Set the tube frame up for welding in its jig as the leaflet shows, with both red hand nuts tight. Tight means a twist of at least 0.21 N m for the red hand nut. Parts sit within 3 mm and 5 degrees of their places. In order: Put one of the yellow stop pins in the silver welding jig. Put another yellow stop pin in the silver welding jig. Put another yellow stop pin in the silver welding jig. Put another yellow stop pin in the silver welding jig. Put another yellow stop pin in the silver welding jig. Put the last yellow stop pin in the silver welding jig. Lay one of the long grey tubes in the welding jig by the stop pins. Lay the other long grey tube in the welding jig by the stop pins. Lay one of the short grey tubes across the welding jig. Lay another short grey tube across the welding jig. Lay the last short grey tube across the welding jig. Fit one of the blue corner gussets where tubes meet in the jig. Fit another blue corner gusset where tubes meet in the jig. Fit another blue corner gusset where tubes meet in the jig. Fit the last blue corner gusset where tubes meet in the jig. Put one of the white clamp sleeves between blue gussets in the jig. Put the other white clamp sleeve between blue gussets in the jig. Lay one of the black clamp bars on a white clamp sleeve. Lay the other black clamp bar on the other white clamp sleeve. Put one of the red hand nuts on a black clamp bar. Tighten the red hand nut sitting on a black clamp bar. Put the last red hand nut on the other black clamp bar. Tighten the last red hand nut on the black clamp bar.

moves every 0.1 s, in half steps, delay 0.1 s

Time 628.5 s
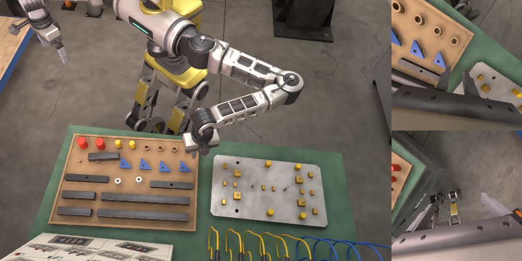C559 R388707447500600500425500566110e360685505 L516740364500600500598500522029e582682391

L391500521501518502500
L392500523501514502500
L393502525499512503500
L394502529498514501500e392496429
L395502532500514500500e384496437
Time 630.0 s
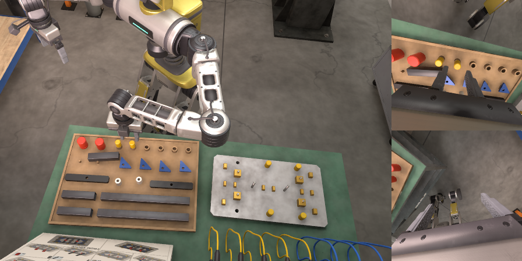C559 R388707447500600500425500566110e360685505 L458741379500600500600500491041e526681355

hold
L503516497500500500505
L505534496
L504546499
L501546502
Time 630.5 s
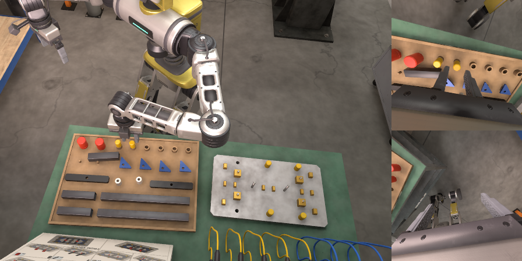C559 R388707447500600500425500566110e360685505 L458744378500600500600500491036e526683355

L499536503
L499524503
L501516502
L500510500
L500504500
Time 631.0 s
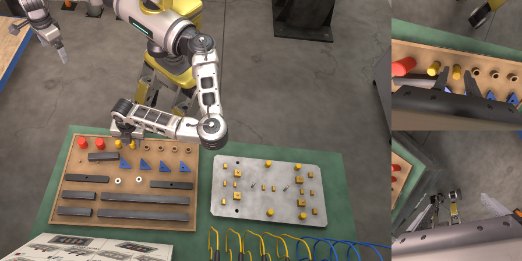C559 R388707447500600500425500566110e360685505 L458753379500600500600500491036e525687355

hold
L500500500500500500464
hold
hold
hold
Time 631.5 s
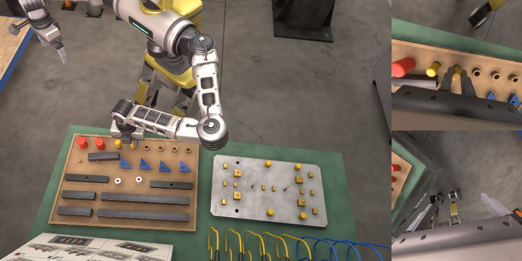C559 R388707447500600500425500566110e360685505 L458753379500600500600500491019e525687355

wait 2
L500480500
L503458497
L514434491
L531422484
L555434468500500500500
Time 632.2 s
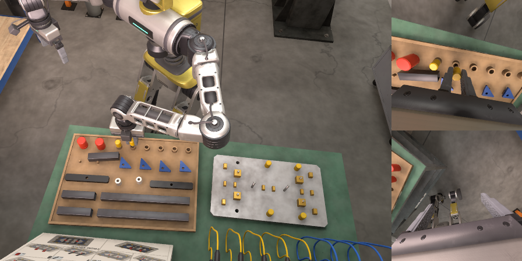C559 R388707447500600500425500566110e360685505 L460743378500600500600500491019e530682356

L577456451
L589480443
L590494441
L592500440
L594500439
